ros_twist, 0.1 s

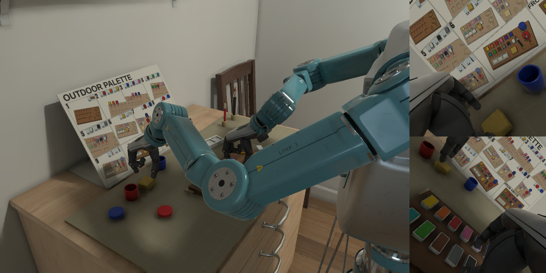R 443 20 62, 0 0 -100, 100 -4 0, 22, tips 15 21 124, 15 72 125, 7 44 67. L 640 208 60, 0 0 -100, -99 -13 0, 27, tips 15 -18 124, 15 -76 125, 6 -43 74. Base. Camera 88 742 554, 49 -75 -45, -84 -55 0

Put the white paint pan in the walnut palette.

right_twist: {linear: {x: 0.010, y: -0.180, z: 0.026}, angular: {x: 0.00, y: -0.01, z: -0.69}}
right_gripper: {position: 0.025}
right_thumb: {thumb_x: 0.000, thumb_y: 0.000, thumb_z: 0.000}
right_index: {index_x: 0.000, index_y: 0.000, index_z: 0.000}
right_middle: {middle_x: -0.010, middle_y: -0.004, middle_z: 0.020}
left_twist: {linear: {x: 0.000, y: 0.000, z: 0.000}, angular: {x: 0.00, y: 0.00, z: 0.00}}
left_gripper: {position: 0.027}
left_thumb: {thumb_x: 0.000, thumb_y: 0.000, thumb_z: 0.000}
left_index: {index_x: 0.000, index_y: 0.000, index_z: 0.000}
left_middle: {middle_x: 0.000, middle_y: 0.000, middle_z: 0.000}
cmd_vel: {linear: {x: 0.000, y: 0.000}, angular: {z: 0.00}}
